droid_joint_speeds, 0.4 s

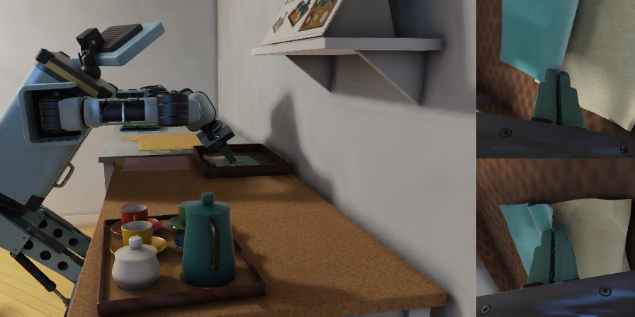R joints 128 19 -98 93 -119 75 -11, 633 -49 37, 53 0 -85, -85 0 -53, 2. L joints 125 34 -94 102 59 -75 -17, 631 143 35, 53 0 -85, -85 0 -53, 2. Torso joints 281. Base. Camera 336 -1682 378, 19 96 -20, 98 -19 0

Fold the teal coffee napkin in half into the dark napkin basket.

[-0.01, 0.00, 0.00, 0.03, -0.01, 0.01, 0.02, 1.00, -0.01, 0.01, 0.00, 0.02, -0.01, 0.00, 0.02, 1.00, 0.000, 0.000, 0.000, 0.000]
